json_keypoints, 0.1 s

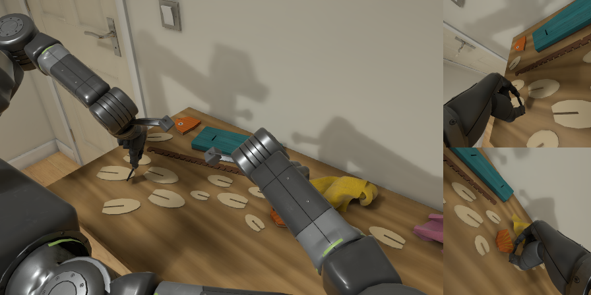R 470 -275 78, 4 -15 -99, 99 17 1, 12, tips 15 28 124, 15 65 126, 7 43 70, -10 41 62, -21 40 56. L 409 100 76, -11 11 -99, -84 -54 3, 11, tips 15 -29 124, 15 -66 125, 7 -44 70, -10 -41 62, -21 -40 56. Base. Camera -17 -486 604, 65 49 -59, 58 -82 -4
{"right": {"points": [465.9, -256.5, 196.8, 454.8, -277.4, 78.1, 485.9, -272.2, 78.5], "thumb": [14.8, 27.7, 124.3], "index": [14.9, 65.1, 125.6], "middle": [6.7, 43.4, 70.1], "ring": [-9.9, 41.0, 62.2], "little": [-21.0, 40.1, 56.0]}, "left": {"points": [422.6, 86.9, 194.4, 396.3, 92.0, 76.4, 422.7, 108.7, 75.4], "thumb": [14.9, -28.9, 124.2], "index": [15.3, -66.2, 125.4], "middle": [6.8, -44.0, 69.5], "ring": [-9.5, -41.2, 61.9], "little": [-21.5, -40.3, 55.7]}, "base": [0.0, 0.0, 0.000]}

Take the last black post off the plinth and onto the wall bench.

{"right": {"points": [427.4, -272.5, 172.9, 423.3, -307.0, 57.6, 443.0, -303.6, 57.6], "thumb": [15.0, 31.7, 123.4], "index": [15.2, 61.0, 124.7], "middle": [6.6, 43.3, 70.7], "ring": [-10.0, 41.2, 62.0], "little": [-20.5, 39.6, 56.2]}, "left": {"points": [392.4, 81.0, 169.8, 362.1, 100.7, 55.0, 378.0, 112.9, 54.6], "thumb": [15.2, -32.9, 123.2], "index": [16.1, -61.9, 124.9], "middle": [6.7, -44.0, 69.4], "ring": [-9.6, -41.3, 61.8], "little": [-21.2, -39.8, 56.1]}, "base": [0.0, 0.2, 0.000]}
